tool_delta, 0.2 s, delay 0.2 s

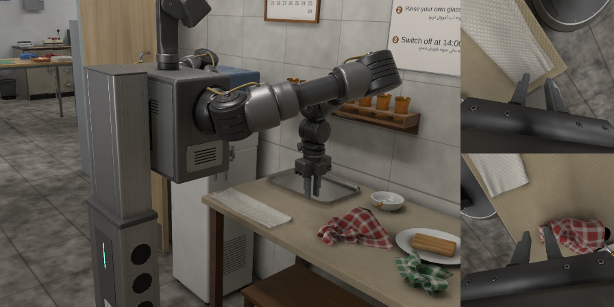R 269 554 1323, 4 100 3, 85 -5 52, 24. L -27 610 1602, 5 100 2, -98 5 19, 28. Base. Camera 689, 1 31 95, 100 -2 0

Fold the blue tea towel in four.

R449545481503500511500 L495491503499502534503 B500500500
